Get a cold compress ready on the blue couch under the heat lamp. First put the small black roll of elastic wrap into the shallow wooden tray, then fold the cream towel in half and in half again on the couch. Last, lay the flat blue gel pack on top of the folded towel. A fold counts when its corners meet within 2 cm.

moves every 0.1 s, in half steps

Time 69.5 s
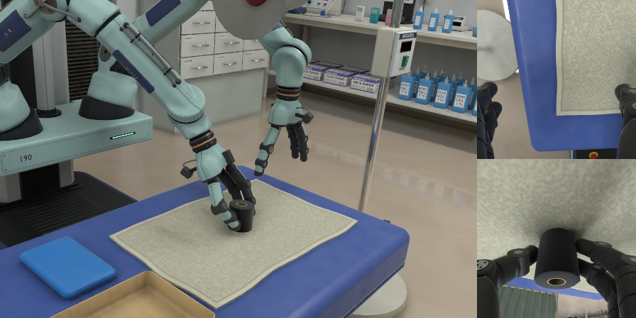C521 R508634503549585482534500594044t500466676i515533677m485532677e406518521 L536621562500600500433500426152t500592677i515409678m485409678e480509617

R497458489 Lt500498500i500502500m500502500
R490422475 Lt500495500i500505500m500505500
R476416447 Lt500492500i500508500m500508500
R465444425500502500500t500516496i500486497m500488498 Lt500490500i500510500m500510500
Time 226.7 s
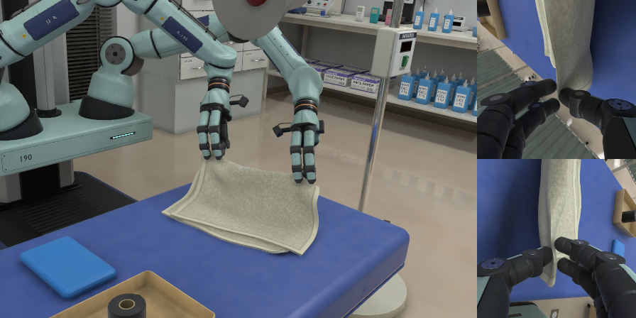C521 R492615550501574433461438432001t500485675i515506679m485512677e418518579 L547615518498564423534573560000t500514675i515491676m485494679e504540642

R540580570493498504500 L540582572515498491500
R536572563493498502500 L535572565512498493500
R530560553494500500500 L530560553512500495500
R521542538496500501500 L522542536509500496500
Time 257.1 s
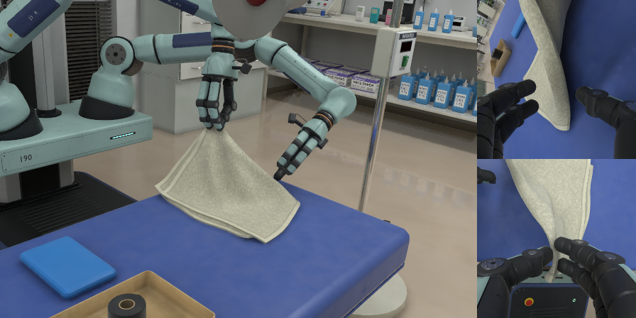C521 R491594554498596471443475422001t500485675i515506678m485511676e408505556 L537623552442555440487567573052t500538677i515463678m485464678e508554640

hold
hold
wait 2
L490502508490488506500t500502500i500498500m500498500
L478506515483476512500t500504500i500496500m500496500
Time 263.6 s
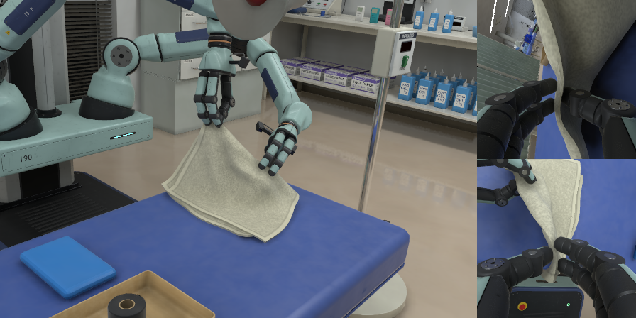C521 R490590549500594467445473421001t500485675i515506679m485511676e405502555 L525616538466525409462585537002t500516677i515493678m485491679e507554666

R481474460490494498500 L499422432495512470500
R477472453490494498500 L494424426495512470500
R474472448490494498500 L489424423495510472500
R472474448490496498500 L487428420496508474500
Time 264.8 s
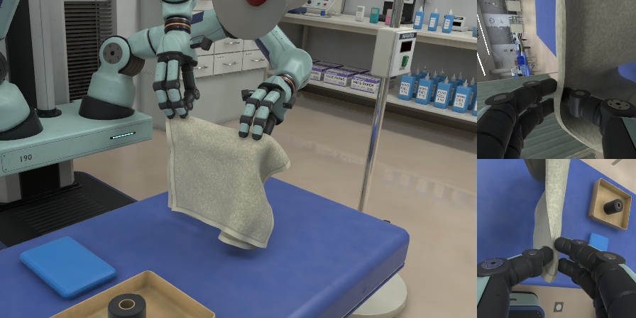C521 R469576515510587452451462422001t500485675i515506679m485511676e380486543 L510580490464535414514594532001t500516677i515493678m485491679e500535630

R459492450498498501500 L463476435497502489500
R463494458498500501500 L467482444
R466496464 L473488452499500496500
R470498472 L477492461499500496500
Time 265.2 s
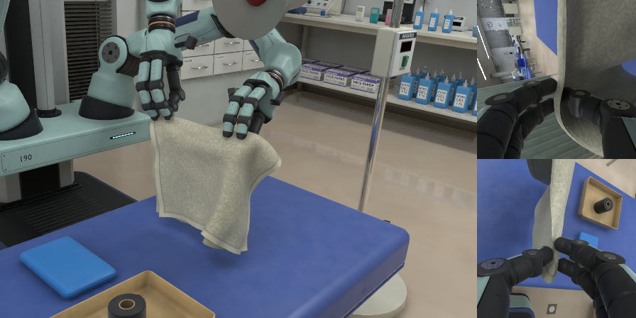C521 R462575506510587451451461422001t500485675i515506679m485510676e373484539 L502576479463536414518593531001t500515677i515493678m485491679e497533620

R477498478500500500500 L483494469
R483500487 L489498479
R487500493 L495500488
R492502498 L500500494
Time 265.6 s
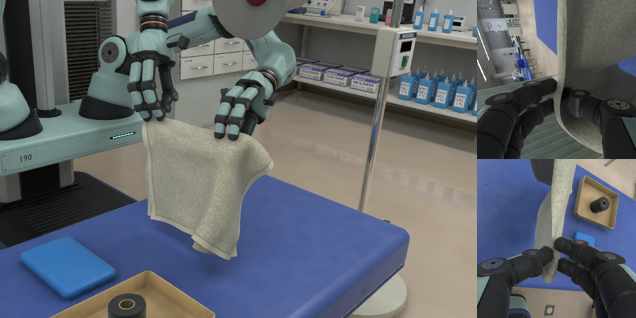C521 R460575502511586451451461422001t500485675i515506679m485510676e369483538 L499576475464536414519593531001t500515677i515493678m485491679e495533616

hold
hold
hold
hold
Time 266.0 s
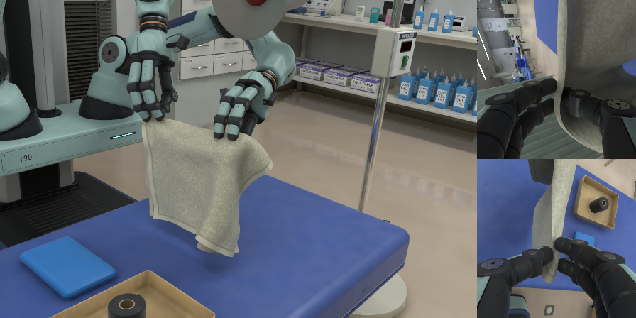C521 R459575502511586451451461422001t500485675i515506679m485510676e369483538 L499576474464536414519593531001t500515677i515493678m485491679e495533616

hold
hold
hold
hold
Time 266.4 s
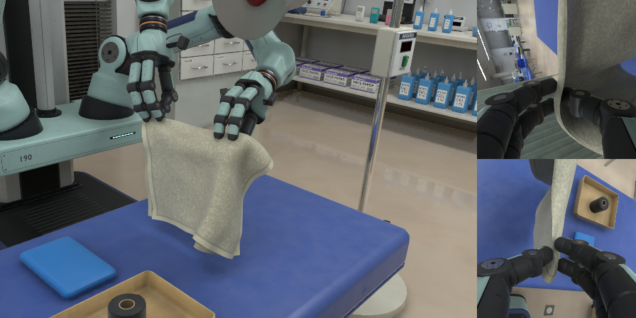C521 R459575502511586451451461422001t500485675i515506679m485510676e369483538 L499576474464536414519593531001t500515677i515493678m485491679e495533616

hold
hold
hold
hold
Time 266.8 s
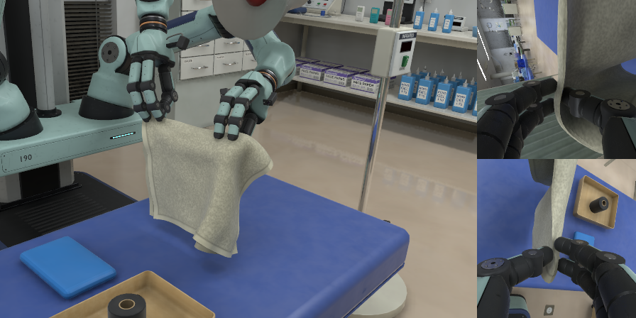C521 R459575502511586451451461422001t500485675i515506679m485510676e369483538 L499576474464536414519593531001t500515677i515493678m485491679e495533616

hold
hold
hold
hold
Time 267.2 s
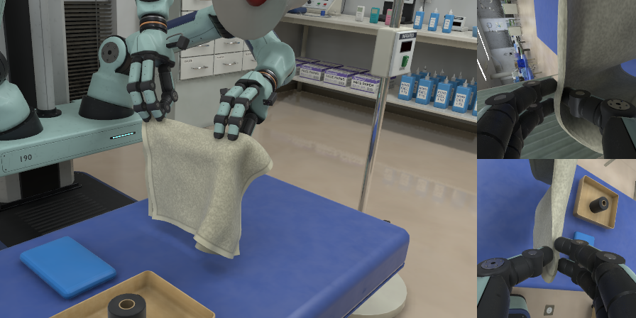C521 R459575502511586451451461422001t500485675i515506679m485510676e369483538 L499576474464536414519593531001t500515677i515493678m485491679e495533616

hold
hold
hold
hold
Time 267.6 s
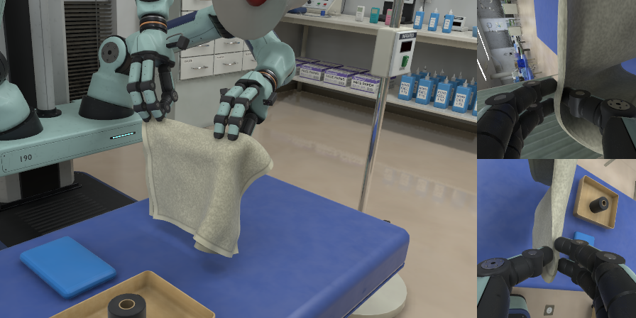C521 R459575502511586451451461422001t500485675i515506679m485510676e369483538 L499576474464536414519593531001t500515677i515493678m485491679e495533616

hold
hold
hold
hold
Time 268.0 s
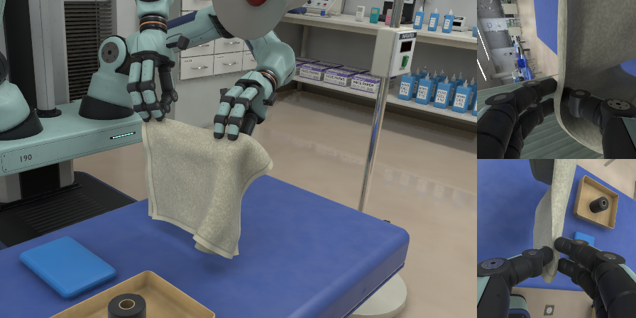C521 R459575502511586451451461422001t500485675i515506679m485510676e369483538 L499576474464536414519593531001t500515677i515493678m485491679e495533616

hold
hold
hold
hold
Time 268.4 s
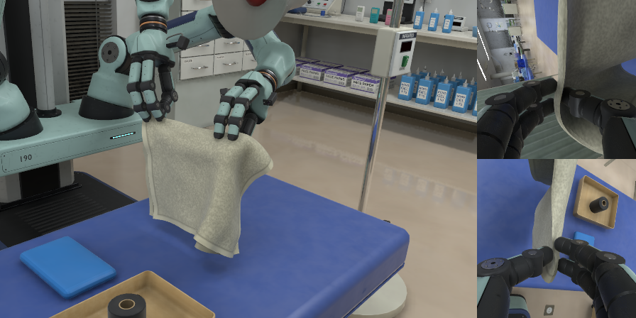C521 R459575502511586451451461422001t500485675i515506679m485510676e369483538 L499576474464536414519593531001t500515677i515493678m485491679e495533616

hold
hold
hold
hold
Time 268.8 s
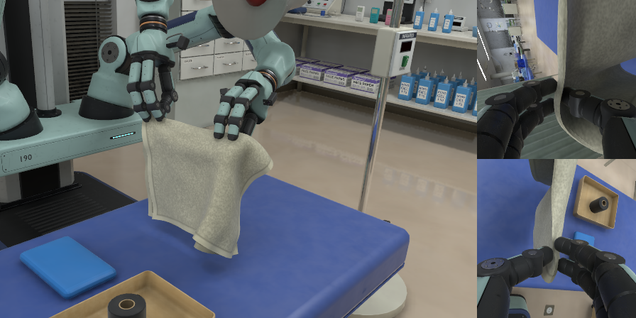C521 R459575502511586451451461422001t500485675i515506679m485510676e369483538 L499576474464536414519593531001t500515677i515493678m485491679e495533616

hold
hold
hold
hold
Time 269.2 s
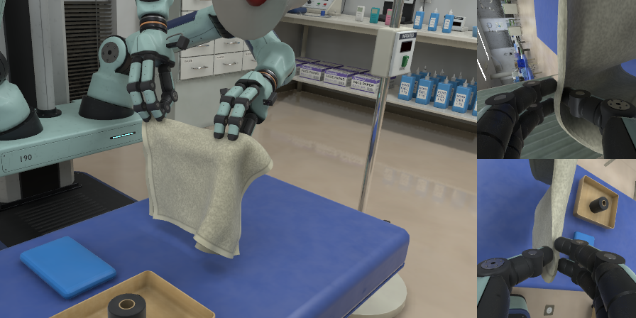C521 R459575502511586451451461422001t500485675i515506679m485510676e369483538 L499576474464536414519593531001t500515677i515493678m485491679e495533616

hold
hold
hold
hold
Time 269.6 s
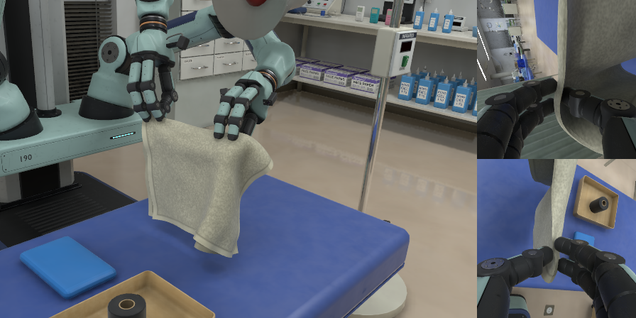C521 R459575502511586451451461422001t500485675i515506679m485510676e369483538 L499576474464536414519593531001t500515677i515493678m485491679e495533616

R509502498 L516504494499494498500
R521506489 L528508486499492498500
R529510485 L533512484499490498500
R531508485 L535512484497490495500
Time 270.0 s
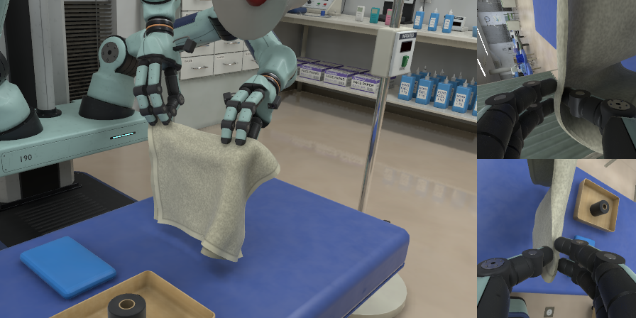C521 R464576499510586451451461422001t500485675i515506679m485510676e373485537 L503577472468536412519593531001t500515677i515493678m485491679e495534615

R530506487 L533508484497490495500
R528506486 L533510486499490498500
R515510498 L521512497499494498500
R505512514 L512516511i500521490
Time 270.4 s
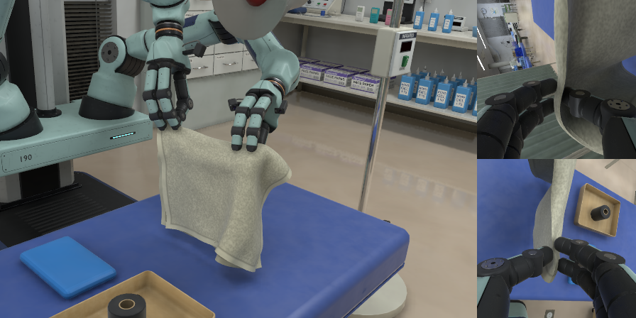C521 R468577497510586451451461422001t500485675i515506679m485510676e378487536 L508579469472536411519593531001t500515677i515493678m485491679e496537613

R498520532500500502500 L503524530500500498500
R496528547 L503536544504502499500
R497538561500500502500 L506548559504504499500
R498544572499500504500 L506554567507504498500
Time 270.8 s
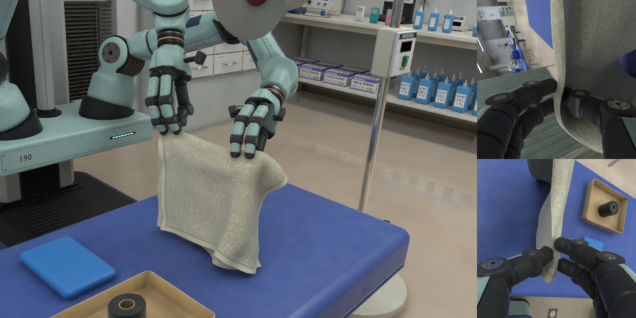C521 R468584506509586450451460422001t500485675i515506679m485510676e380487539 L508587479471538412521592533001t500515677i515493678m485491679e499538620

R503546577497500503500 L510554575509504498500
R507544580497500503500 L514546576509506496500
R511544577e540518529 L521544573511506497500
R516546574499502504500 L524542570511506497500
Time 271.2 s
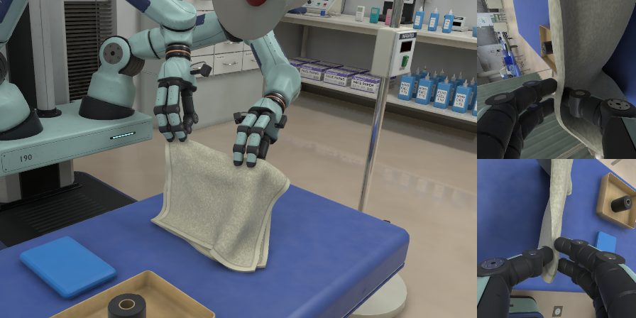C521 R470591520508585448452458423001t500485675i515506679m485510676e387490546 L510596492469543415524590537001t500516677i515493678m485491679e501537630

R520546569497502505500 L526542567513506497500
R526548570 L533542566513506497500
R528550567497500503500 L536544563514506495500
R531554564497500503500 L539544559514506495500
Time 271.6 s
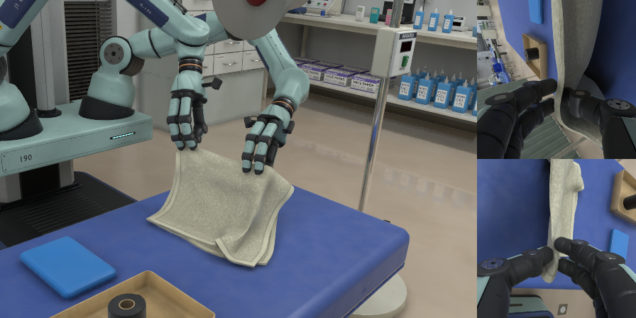C521 R476602534505584446453454425001t500485675i515506679m485511676e398496554 L516606507467552422528585545001t500516677i515493678m485491679e502537635

R534556562497500503500 L539546559514506495500
R534560562497500503500 L541548560514506495500
R534562562497500505500 L541550560516506496500
R533564564497500505500 L541552560515506498500
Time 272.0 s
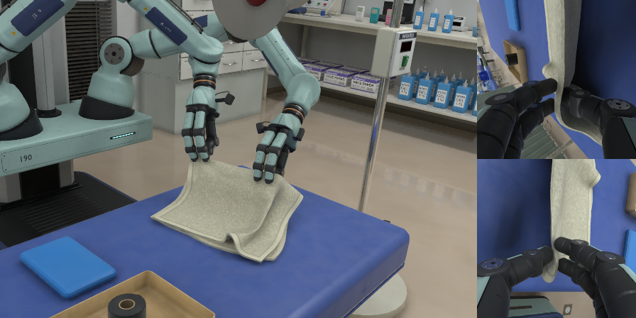C521 R484614546503582443454451426001t500485675i515506679m485511677e409506563 L524616519465560428532579551001t500516677i515493678m485491679e503538637

R532566562497502503500 L541554560516506496500
R532566562497500503500 L540556562516504496500e505512495
R530560561497500503500 L537552557516504496500
R530554559495500503500 L536548554516504496500
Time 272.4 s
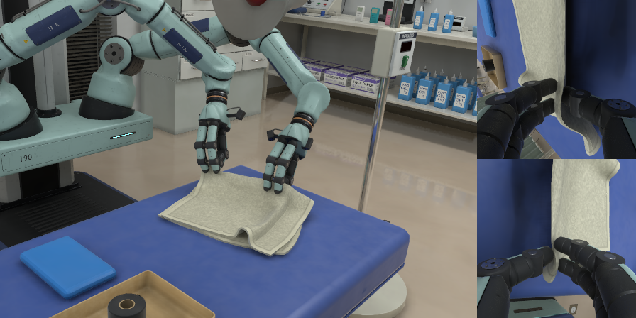C521 R491627557501581441455448428001t500485675i515506679m485511677e419519573 L531627531464568436536573558001t500516677i515493678m485491679e504541637

R526544552497500503500e531562541 L531542547514504495500m500524488
R518536542497500503500e523552531 L527534540511504497500
R511524530 L520524528
R507516520 L512514517504500499500
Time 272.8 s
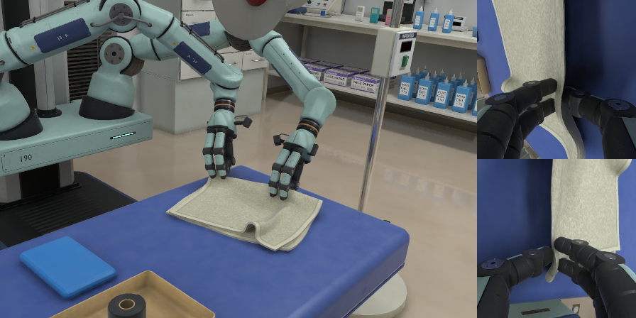C521 R495633564500579439456445429001t500485675i515506679m485511677e424530580 L536633538464572441538569561001t500516677i515493678m485491679e505544636

R501508511 L508506508
L505502503502500499500
R497502505
hold
hold
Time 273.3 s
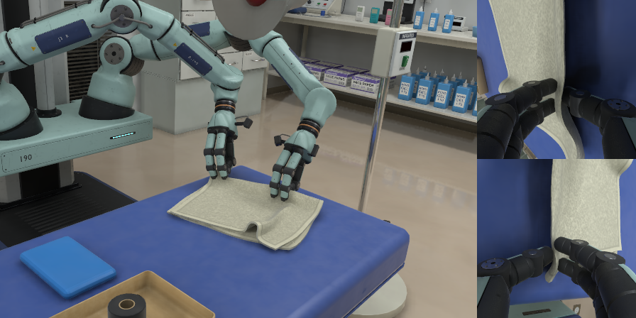C521 R495633565500579439456445429001t500485675i515506679m485511677e425531581 L536634538464573442538568562001t500516677i515493678m485491679e505544636

L502500500498500501500t500474487i500518491m500521490
L500500498493500502500t500485493i500506496m500509495
L500500498493500504500t500499498i500493499m500495498
L499500498493500504500t500504500i500489501m500490500
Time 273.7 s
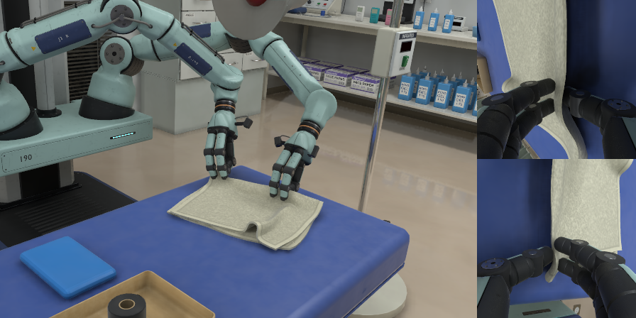C521 R495633565500579439456445429001t500485675i515506679m485511677e425531581 L536634538463571440537571560003t500516676i515490677m485490678e505546637

L499500496490500506500t500505500i500490501m500490500
L499500498490500506500t500505501i500492501
L503500497t500502500i500497500m500498500
L508500494498498500500i500501500
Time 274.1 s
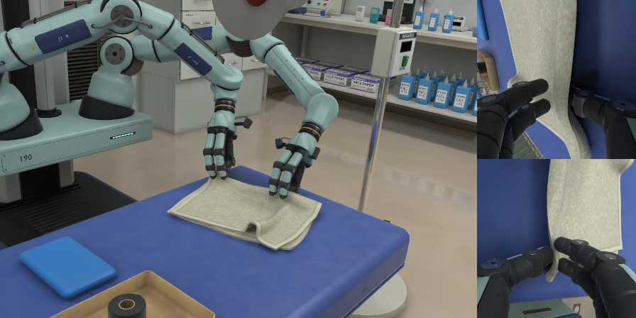C521 R495633565499580439456445429001t500485675i515506679m485511677e425531581 L536633537461566436535575556018t500521677i515480678m485481678e506549638

L519502490497494495500t500499500
L526502486496492493500i500501500
L533500484496490493500
L534500482496490493500
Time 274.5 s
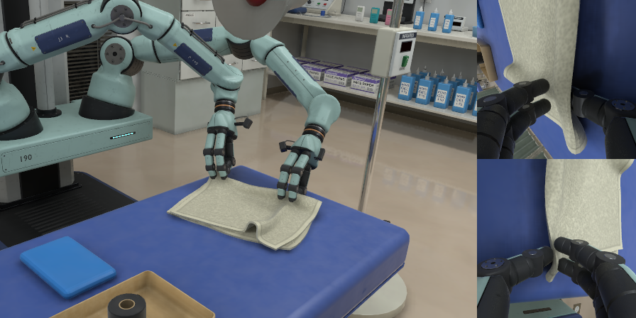C521 R495634565499580439456445429001t500485675i515506679m485511677e425531581 L542634533468566432535575556016t500520677i515481678m485481678e507551637

L535500484496490493500
L531500485496490493500
L524500487495492495500
L515500491497494495500
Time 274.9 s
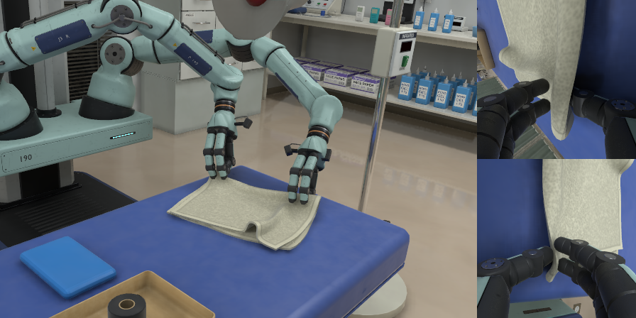C521 R495634565499580439456445429001t500485675i515506679m485511677e425531581 L548634530474565429535575556016t500520677i515481678m485481678e507553636

L507500496
hold
L500498500500500500500
L500500500
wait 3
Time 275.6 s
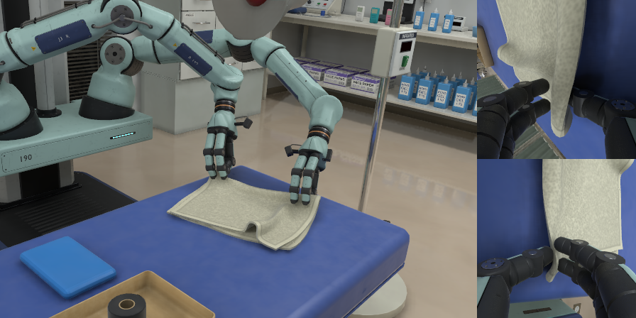C521 R495634565499580439456445429001t500485675i515506679m485511677e425531581 L548634530476565428535575556016t500520677i515481678m485481678e507553636

Lt500496500i500504500m500503500
Lt500495500i500505500m500505500
Lt500495500i500505500
Lt500495500i500506500m500505500
Lt500495500i500506500m500505500
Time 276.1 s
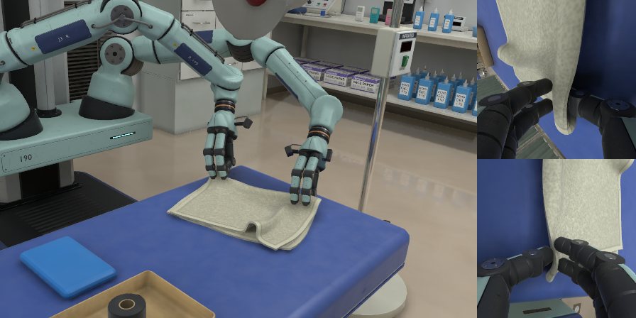C521 R495634565499580439456445429001t500485675i515506679m485511677e425531581 L548634530476565428535575556007t500515677i515486679m485485678e507553636

Lt500494500i500506500m500505500
Lt500498499i500507499m500506499
Li500509498m500507499
Li500504498m500507499
Lm500507499
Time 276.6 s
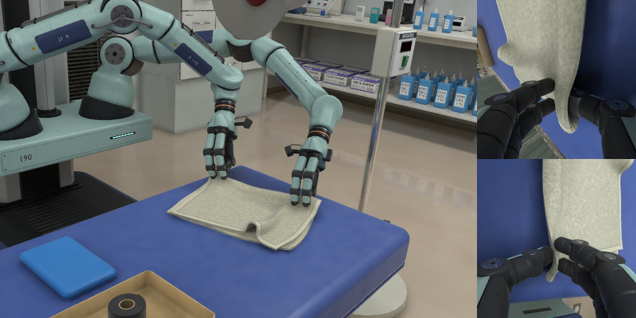C521 R495634565499580439456445429001t500485675i515506679m485511677e425531581 L548634530476565428535575556005t500517678i515490680m485489679e507553636

Lm500508499
Lt500491496i500508497m500507497
Lt500480491i500517493m500514493
Lt500471485i500524489m500521488
Lt500469484i500525488m500522488
Lt500470484
hold
R500496500 L500496498
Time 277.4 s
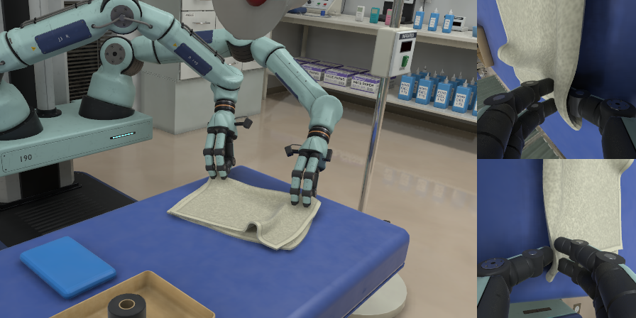C521 R495634565499580439456445429001t500485675i515506679m485511677e425531581 L548634530475565428535575556002t500516677i515490679m485493678e507553636

R500490498 L501490496498498500500
R500480492502500499500 L500480494496498501500
R498466485 L497466487495498503500
R496450476503500497500 L495452478493498502500
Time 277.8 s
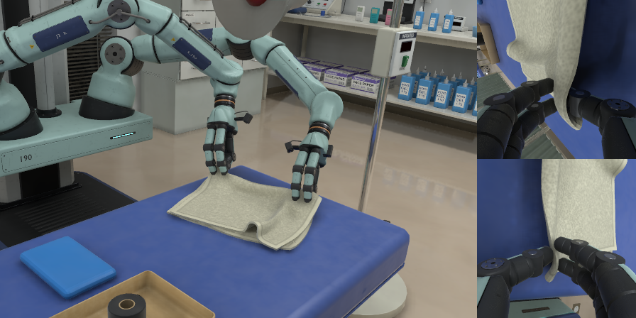C521 R495628563500580440455447428001t500485675i515506679m485511677e423528579 L548629528476563426533577555002t500516677i515490679m485493678e507551637

R492436467505500497500 L492438467491496504500
R488424456505500495500 L488426458489496503500
R482416448505500495500 L483418446486496505500
R475414442505500497500 L478416441484496504500
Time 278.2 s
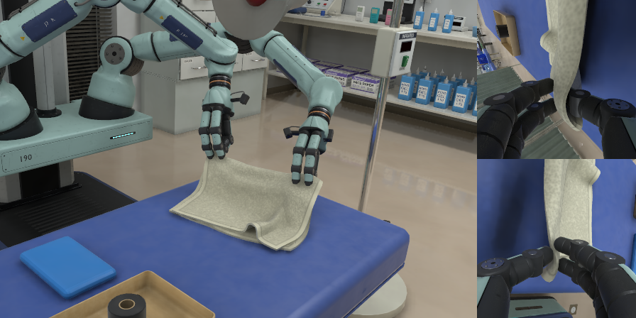C521 R492612554504582444454451426001t500485675i515506678m485511677e416515572 L545613518476556421529582549002t500516677i515490679m485493678e505546636

R473416437505500497500e449434442 L474418438484494504500
R469420434505500497500 L469420436486494505500
R466424432505500495500 L465424433489496503500
R464430431505500497500 L464430431489496503500
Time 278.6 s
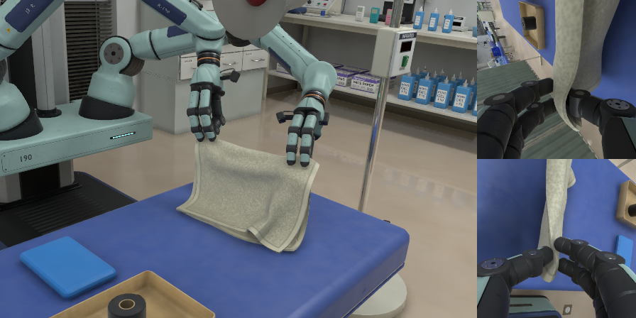C521 R485596540507584447453456424001t500485675i515506678m485511677e404501560 L539597505477548415526587543002t500515677i515490679m485492678e503541633

R460434430505500497500 L460436428489496503500
R458438430 L458442430489496503500
R456444429502502499500 L456446429489496503500
R454450431502502499500 L454450429491496502500
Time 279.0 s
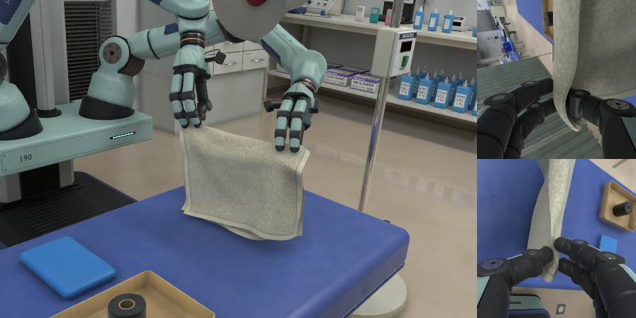C521 R476584526508586449452459423001t500485675i515506678m485511677e391491550 L530585490478541412522590537002t500515677i515489679m485492678e500537627

R452456428503500497500 L452458428493498502500
R451464432502500499500 L451462432493498502500
R454472437 L456472437494498500500
R458478444502502500500 L458480444496498501500
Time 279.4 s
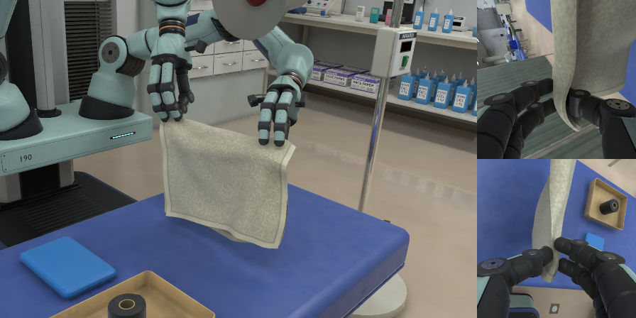C521 R468577513509586450451460422000t500485675i515506678m485511677e378486543 L521578477479538410521592534002t500515677i515489679m485492678e497535618

R462484453 L463486451
R467490461500500500500 L469490461498498501500
R474494471 L475494469
R481496477500500500500 L481498479
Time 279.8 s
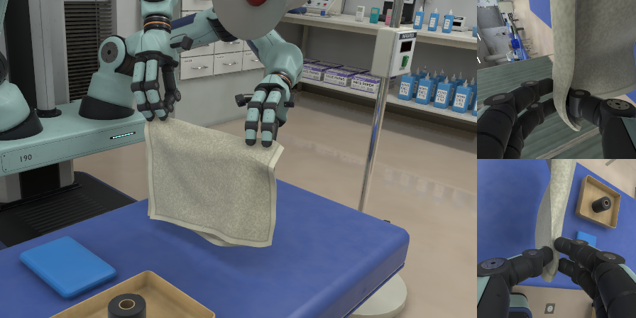C521 R460575504510587451452461422000t500485675i515506678m485511677e371483539 L514576468479537409520592533002t500515677i515489679m485492678e495535613

R487498484 L487498484
R494498492 L494500492
hold
hold
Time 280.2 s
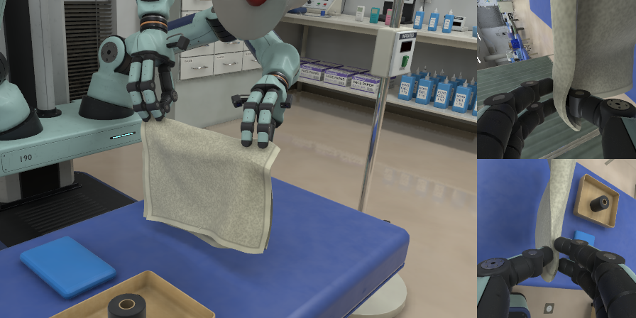C521 R459575503510587451451461422000t500485675i515506678m485511677e369483538 L512576467479537409520592533002t500515677i515489679m485492678e494535611

hold
hold
hold
hold
